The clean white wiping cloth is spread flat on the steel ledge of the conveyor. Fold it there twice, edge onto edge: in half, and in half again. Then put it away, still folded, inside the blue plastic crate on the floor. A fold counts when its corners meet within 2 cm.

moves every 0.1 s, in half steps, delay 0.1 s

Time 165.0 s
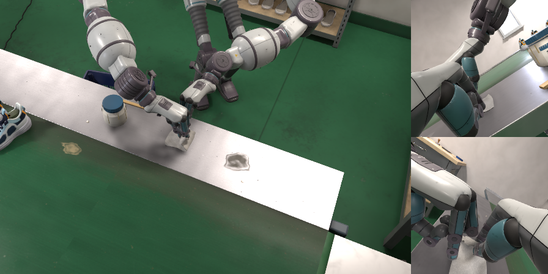C553 R492785469528595484582468453000t521547654i525566656m509555579e408720586 L492789483471580447538560570000t530445600i526439654m508446593e611758598

hold
hold
L500502500
hold
hold
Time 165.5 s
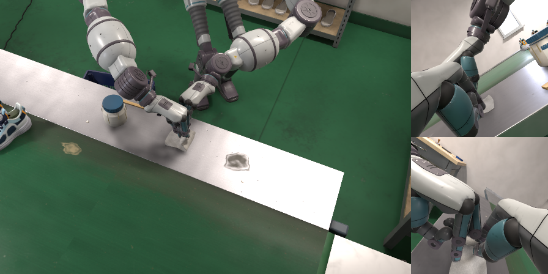C553 R492785469528595484582468453000t521547654i525566656m509555579e408720586 L492789483471580447538560570000t530445600i526439654m508446593e611758598

hold
hold
L496504495
L493510490
L492514493
L494514499
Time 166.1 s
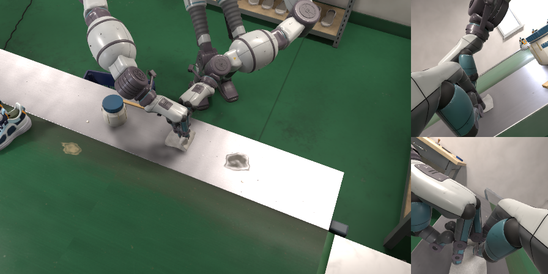C553 R492785470528595484582468453000t521547654i525566656m509555579e408720586 L491791481472580447538560570000t530445600i526439654m508446593e610759598

L499510498
L502508499
R497502502
R491504504
R489506506 Li500502499
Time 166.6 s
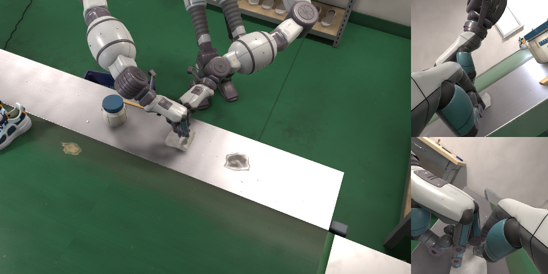C553 R492785470528595484582468453000t521547654i525566656m509555579e408720587 L491792481471580447538561570000t530445600i526439654m508446593e608760598

R491506504 L499504498
R492508503 Li500503499
R492508503
R494506502 Li500503499
L502504499i500503499
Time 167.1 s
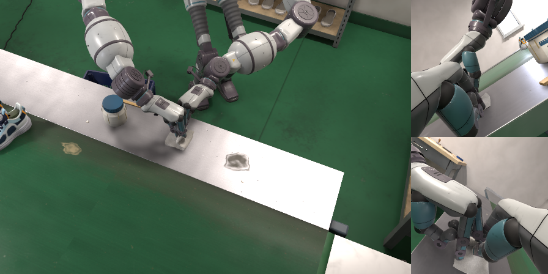C553 R489787471528595484582468453000t521547654i525566656m509555579e406721588 L491792481471579447538561570000t530445600i526439654m508446593e608760598

R500502500
hold
Li500504499
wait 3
Li500504499
hold
hold
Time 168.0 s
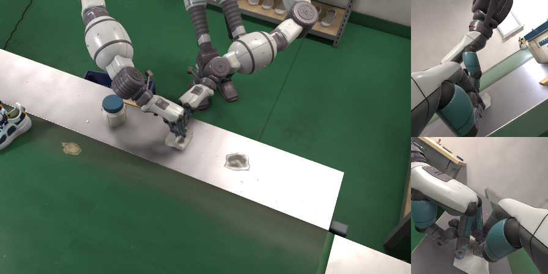C553 R489787471528595484582468453000t521547654i525566656m509555579e406721588 L491792481471579447538561570000t530446600i526440654m508446593e608760598

hold
Lm501500500
hold
hold
hold
hold
Lm499500500
hold
Lm499499500
hold
hold
hold
hold
Lm501500500
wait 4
Lm500501500
Li500503499
hold
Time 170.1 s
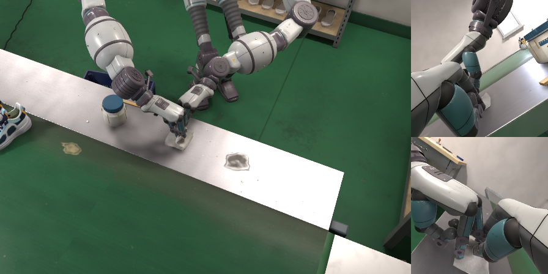C553 R489787471528595484582468453000t521547654i525566656m509555579e406721588 L491792481471579446538561570000t530446600i526440654m508446593e608760598

hold
Lm499500501
hold
hold
Lm500499500
hold
hold
hold
Li500503499
Lm501500500
hold
hold
hold
hold
hold
hold
Lm499500500
hold
hold
hold
hold
hold
hold
hold
Lm501500500
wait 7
Lm499500501
hold
hold
Lm500499500
hold
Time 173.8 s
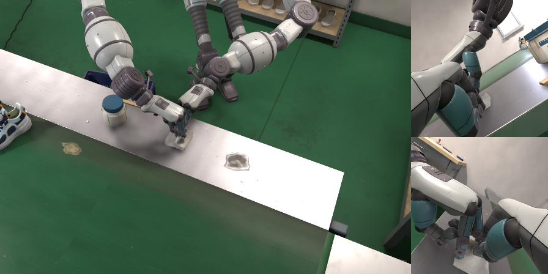C553 R489787471528595484582468453000t521547654i525566656m509555579e406721588 L491792481471579446538561570000t530446600i526440654m508445593e608760598

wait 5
R500510500 L505498506
R500518500 L509492516m501500500
R500514500 L519488531
L526484548i500501500m500501500e554500512
L539482555i500499500e566500515
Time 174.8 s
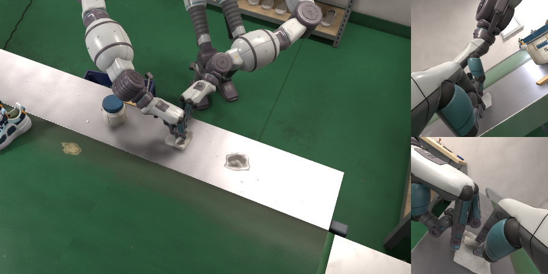C553 R489790471528595484582468453000t521547654i525566656m509555579e407722588 L495790488472579446538561570000t530446600i526441653m509445593e616761600

L545482553e569498518
L544488542e560498517
L535490529e545494513
L519496516e525494506
R499500498
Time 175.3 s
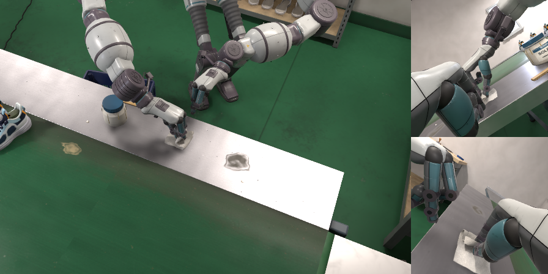C553 R489790471528595484582468453000t521546654i525566656m509555579e406722588 L504787498471579446538561570000t530446600i526441653m508446593e629761604

hold
hold
hold
hold
R500500500 L500500500
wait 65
L502496483498496501500
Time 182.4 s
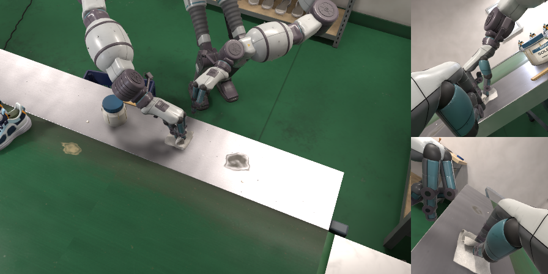C553 R489790471528595484582468453000t521546654i525566656m509555579e407722588 L504787498471580447538560570000t530446600i526441653m508446593e630761604

L505492464497494502500
L503492448495492504500
L496494438495492504500e460504490
L488498434497494502500e454486482
L482502436496496501500e452470476
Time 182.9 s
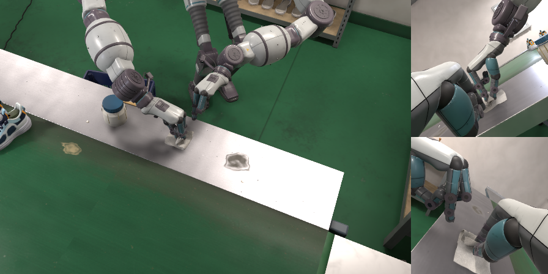C553 R489790471528595484582468453000t521546654i525566655m509555579e407722588 L505785488473578443533563570000t530446600i526441653m508446593e624762602

L484518452e458484484
L487528472e466506495
L493530488
L499524496
L498514501
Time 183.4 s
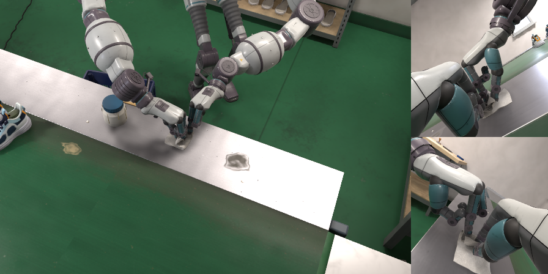C553 R489790471528595484582468453000t521546654i525566655m509555579e407722588 L501791476473577442532564570000t530446600i526441653m508446593e613761599

hold
Li500499501
L499500498
hold
L500500500
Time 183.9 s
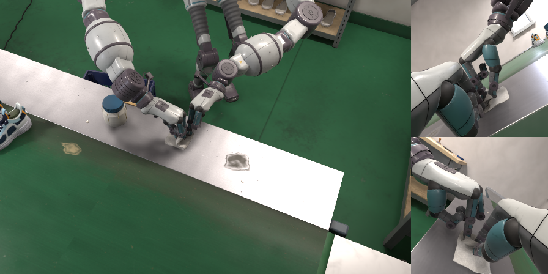C553 R489790471528595484582468453000t521546654i525566655m509555579e407722588 L501792476473576441532564570000t530445600i526440654m508446593e613761600

Li500502500
Rt501511496i501489496m500500501
Rt501500498i500502499m500499507 L500502500
R500500500500500503500t501489499i498515500m500500507
R500500500501500504500t501486500i498518500m500499510
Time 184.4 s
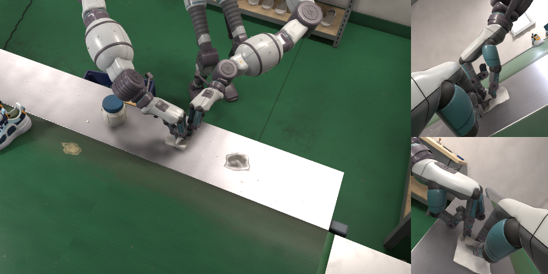C553 R489790471528595484582468453000t521546653i525567655m509555581e407722588 L501792476473576441532564570000t530446600i526440654m508446593e613761600

R500498500502500503500t500487501i498515500m500500508 L500502500i500501500
R499498498504500505500t499491501i499506500m500500506
R499500498504498509500t499493500
R499500498506498511500t499494500
R498500497506500511500 Li500502499
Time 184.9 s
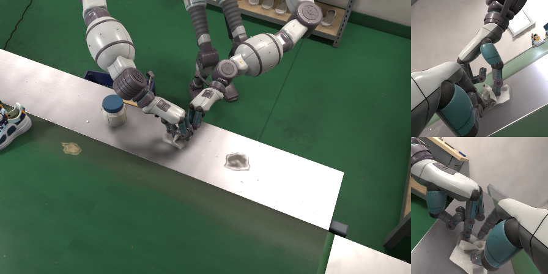C553 R489789471522597487585474453017t522532653i523584655m509555593e409719586 L501792476473576441532565570000t530445600i526440654m508446593e613762600

R498498497507500512500
R498496497507498512500
R499496498507498512500t500501500 Li500502499
R499498498506500511500t500503500 Li500503499
R499498498504500509500
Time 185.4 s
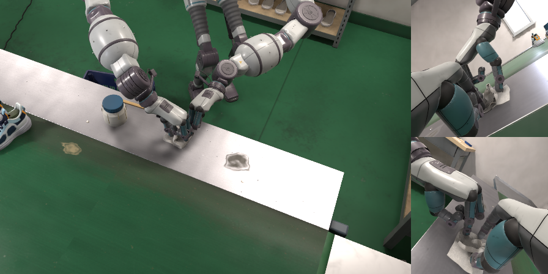C553 R488789471512599493587486453020t521529653i523584655m509555593e412715583 L501792476473576441532565570000t530445600i526441653m508446593e613762600

R499498498 Li500503499
Rt500501500 Li500501499
R500500500501500502500
hold
hold
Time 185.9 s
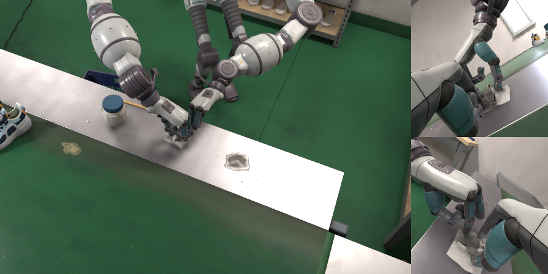C553 R488788471509600495587490453017t521532653i523584655m509555593e413714582 L501792476473576441532565570000t530445600i526441653m508446593e613762600

Li500503499
Li500505498
R496502501500500503500 Li501506498
R486508508503500508500 Li501507497
R478508514507500512500 Li501508497
R474504519509500516500 Li501508497
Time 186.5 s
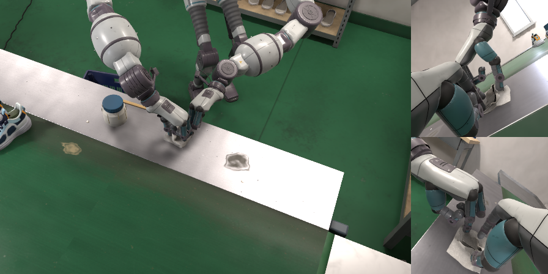C553 R486789472505600497588494452017t521532653i523584655m509555593e413713582 L501792476473576441532565569000t530445600i527445652m508446593e613761600

R474502522509500516500 Li501507497
R472500523507500512500 Li501507497
R471500525
R468500524 Li501506497
R470502523501498502500i500499499
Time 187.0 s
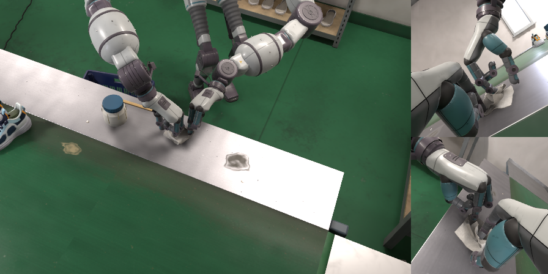C553 R478789479495600502588505452017t521532653i523584655m509555593e409711587 L501791477473576441532565569000t530446600i527447651m508446593e613761600

R470498523 Li501505497
R473492520
R475482516
R480478510i501493499
R488488504i501489499 Li501504498
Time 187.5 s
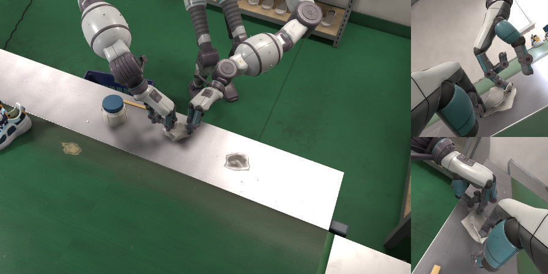C553 R471787484494600502588506453021t521532653i522591656m509555593e404711592 L500791477473576441532565569000t530445600i527449650m508446593e613761600

Ri501486498 Li501505498
Ri501484497
R494500499i501483497 Li501506497
R496500498t500495500i501487497
R506504498i499506500 Li500507497
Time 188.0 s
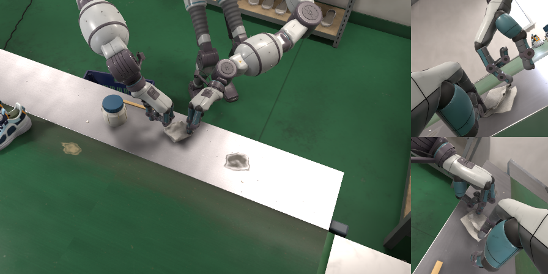C553 R470786485494600502588506453014t521532653i523578653m509555593e403711593 L501791477473576441531565570000t530445600i529450650m508446593e613761600

R510508497i498511501 Li499505498
R510510497 Li500508496
R508510497 Li499507496
R508510497 Li501505497
R506506498 Li500504498
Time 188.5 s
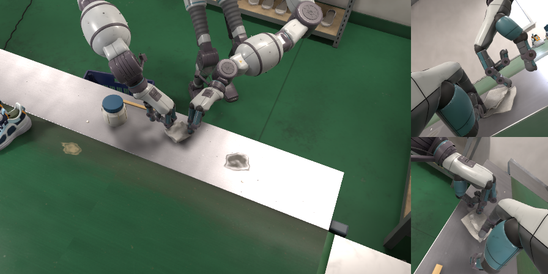C553 R472788485494600503588506453024t521527653i522588654m509555593e404711591 L501791477473576441532565570000t530446600i528450649m508446593e613761600

R503504498 Li499502499
R502504499
hold
hold
hold
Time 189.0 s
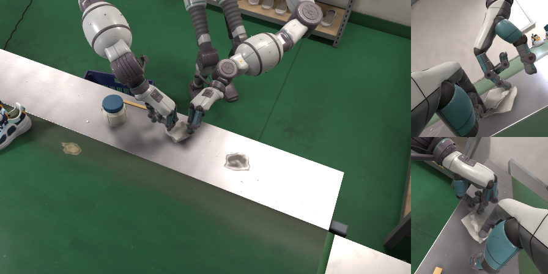C553 R473788485494600502588506453024t521527653i522589654m509555593e404711591 L501791477473576441532565570000t530446600i527450650m508446593e613761600

R502498496500510497500 Li500502499
R504498495499520496500
R502498496499524496500e487508512
R502500496496524495500 L500504497i499502499
R503504498496524495500 L500494497
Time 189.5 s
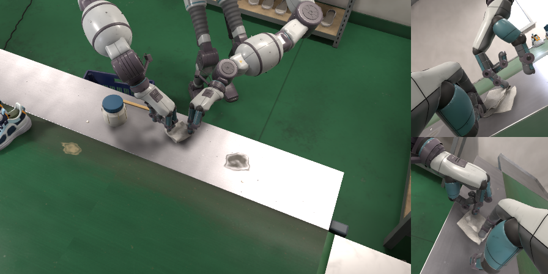C553 R473788484497600503581504441024t521527653i522589654m509555593e403712593 L501791477473576441532564570000t530446600i527449650m508446593e613761600

R503504498496524495500 L497482500i499501499
R502512499498518497500 L484476509497504502500i499500500
R503516500497510500500 L472480519495508504500i498494503e500500500
R500514500 L464492522494508502500i498493504e493506500
R500506500500502500500 L463500521i499495502
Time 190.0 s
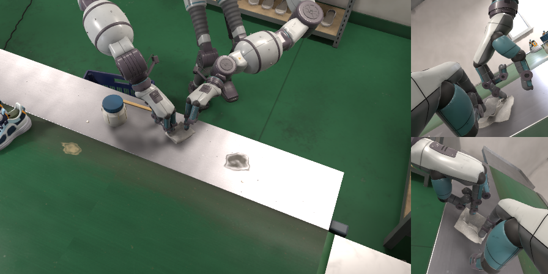C553 R474791483500600500570500428024t521527653i522589654m509555593e400713596 L496787480470574440534567566000t530446600i526442653m508446593e613761599

L464510519i500499500
Ri500501501 L471512515
L485508506i500499500
L496504501
hold
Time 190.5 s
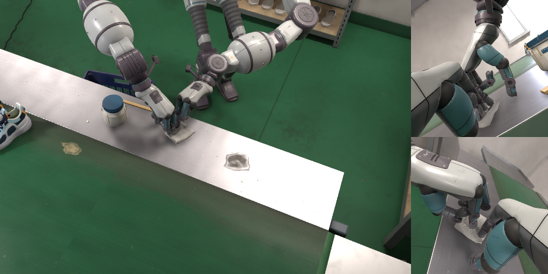C553 R474790483500600500570500428025t521527653i522589655m509555593e400713596 L490789483469574440534567566000t530446600i526441653m508446593e609764600

hold
R500504500 L495506504
R500506500 L492514506
L496516508
L502514509
L507508512
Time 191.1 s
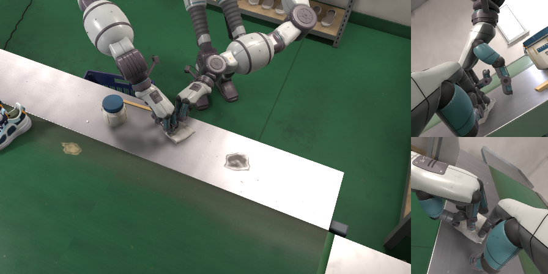C553 R474791483500600500570500428024t521527653i522589655m509555593e400713596 L489791484469574440534567566000t530446600i526441653m508446593e609767601

L511504514
L512504516i500498501
Ri499501499 L512504516
L509502516i500499500
L508502514i500501500e518498504
